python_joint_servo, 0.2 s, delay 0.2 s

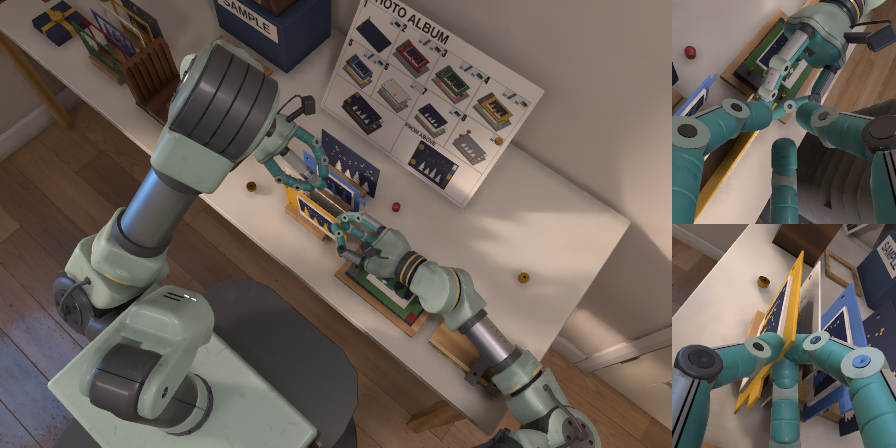R joints 67 37 -83 116 -80 24 -134, 415 82 916, 0 97 -26, 100 0 0, 0, tips 0 -9 146, 6 4 145, -5 4 146. L joints 146 -16 143 127 44 104 140, 408 139 1035, 17 -72 -67, -38 -67 63, 19, tips 0 18 147, 15 -9 147, -15 -9 147. Torso joints 279. Base. Camera 84 -161 1802, 33 26 -91, 65 -76 2
right.servo_j([1.162, 0.643, -1.455, 2.026, -1.400, 0.411, -2.332])
right.gripper.move(0.000)
right.move_thumb(0.000, -0.009, 0.146)
right.move_index(0.006, 0.004, 0.145)
right.move_middle(-0.005, 0.004, 0.146)
left.servo_j([2.540, -0.285, 2.494, 2.221, 0.770, 1.809, 2.438])
left.gripper.move(0.019)
left.move_thumb(0.000, 0.018, 0.147)
left.move_index(0.015, -0.009, 0.147)
left.move_middle(-0.015, -0.009, 0.147)
torso.move(0.279)
base.move(0.000, 0.000, 0.000)

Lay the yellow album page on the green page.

right.servo_j([1.220, 0.721, -1.393, 2.089, -1.347, 0.480, -2.324])
right.gripper.move(0.020)
right.move_thumb(0.000, 0.012, 0.134)
right.move_index(-0.018, -0.010, 0.126)
right.move_middle(0.019, -0.011, 0.125)
left.gripper.move(0.020)
left.move_index(0.016, -0.009, 0.147)
left.move_middle(-0.016, -0.009, 0.147)
